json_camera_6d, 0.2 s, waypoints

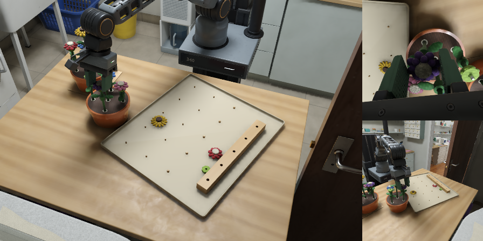R -250 -113 1093, -11 82 56, -91 -31 28, 44. Base. Camera 898, 2 -70 -71
{"arm": {"position": [-0.250, -0.113, 1.093], "rotation": [-0.408, 0.477, -0.779, -0.906, -0.315, 0.282], "gripper": 0.044}, "base": [0.000, 0.000, 0.000]}

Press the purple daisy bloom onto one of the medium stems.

{"arm": {"position": [-0.250, -0.113, 1.094], "rotation": [-0.408, 0.478, -0.777, -0.906, -0.315, 0.282], "gripper": 0.061}, "base": [0.000, 0.000, 0.000]}
